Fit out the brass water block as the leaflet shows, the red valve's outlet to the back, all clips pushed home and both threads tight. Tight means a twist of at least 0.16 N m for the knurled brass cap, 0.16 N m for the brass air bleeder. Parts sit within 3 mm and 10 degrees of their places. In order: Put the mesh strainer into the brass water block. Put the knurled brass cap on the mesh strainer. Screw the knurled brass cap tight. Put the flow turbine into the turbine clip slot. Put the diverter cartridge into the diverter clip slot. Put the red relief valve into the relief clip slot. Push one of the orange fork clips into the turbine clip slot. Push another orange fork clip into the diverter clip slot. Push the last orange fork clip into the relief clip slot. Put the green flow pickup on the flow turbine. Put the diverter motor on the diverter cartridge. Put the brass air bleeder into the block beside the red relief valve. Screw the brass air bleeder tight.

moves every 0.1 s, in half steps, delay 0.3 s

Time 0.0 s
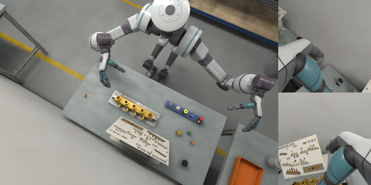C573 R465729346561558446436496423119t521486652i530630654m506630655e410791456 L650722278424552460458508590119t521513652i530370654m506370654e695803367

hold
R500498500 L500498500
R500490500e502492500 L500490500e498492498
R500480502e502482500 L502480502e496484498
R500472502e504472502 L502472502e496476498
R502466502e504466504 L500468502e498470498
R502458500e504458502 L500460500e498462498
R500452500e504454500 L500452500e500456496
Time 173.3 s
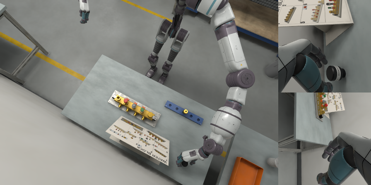C573 R394735474453587483535500406048t522524653i530592655m506592654e468737584 L586784209502582443600500503056t521480653i533404654m509404654e657709336

L500514500
hold
hold
hold
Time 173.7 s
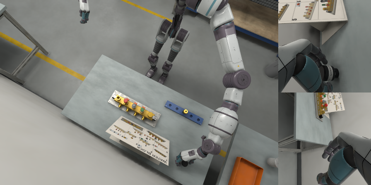C573 R394735474453587483535500406048t522524653i530592655m506592654e468737584 L587790209501582443600501503056t521480653i533404654m509404654e655713337

Lt500496500i500503500m500503500
L500500500500502502500t500493500i500507500m500506500
Lt500490500i500510500m500509500
Lt500490500i500510500m500510500
Lt501494499i500502499m500502499
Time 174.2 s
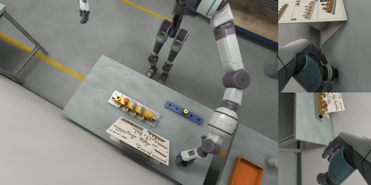C573 R394735474453587483535500406048t522524653i530592655m506592654e468737584 L586790209500582443600501503053t521478653i533405655m509405654e654713337

Lt502482496i499507498m500506498
Lt503469491i499513496m500511495
Lt503469491i498516496m499514495
Lt503468491i498519496m499516495
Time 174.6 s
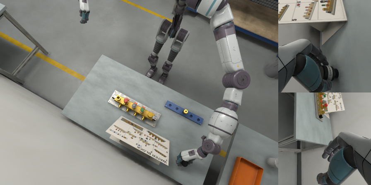C573 R394735474453587483535500406048t522524653i530592655m506592654e468737584 L586790209499582443600502502040t521472653i534411654m509412654e654714337

hold
L500496500t503468490
L500478502
L498450502e524466497
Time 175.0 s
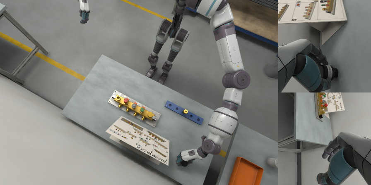C573 R394735474453587483535500406048t522524653i530592655m506592654e468737584 L586790209499582443600502502037t521470653i533412654m509412654e654714337

L494420508500502500500e534450498
L487402517500504500500e538448500
L476398531500510500500e540452502
L466404540500514500500e536456504
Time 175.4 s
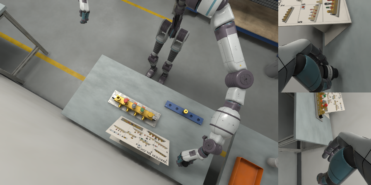C573 R394735474453587483535500406048t522524653i530592655m506592654e468737584 L586783210500582443600502502037t521470653i533412655m509413654e657711337

L455418552502516500500e532466504
L447426561502520500500e526472505
L440442569502524500500e520480505
L434448573500524502500e514484503
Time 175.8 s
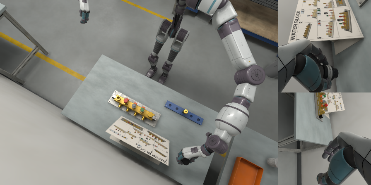C573 R394735474453587483535500406048t522524653i530592655m506592654e468737584 L580762217496581442600502495037t521470653i533412655m509413654e665700337

L432466579502526500500e508492502
L430472580502526500500e500496500
L428478580502528500500e496500498
L426484582502528502500e490502495
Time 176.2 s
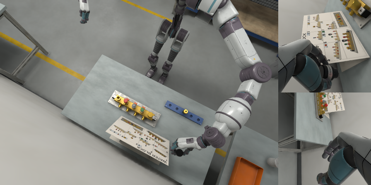C573 R394735474453587483535501406048t522524653i530592655m506592654e468737584 L567750232486581444598501478037t521470653i533412655m509413654e671695338

L425494584502528500500e486506493
L426490582500528500500e482506493
L428500582502528500500e476510491
L426500580502526502500e472510491
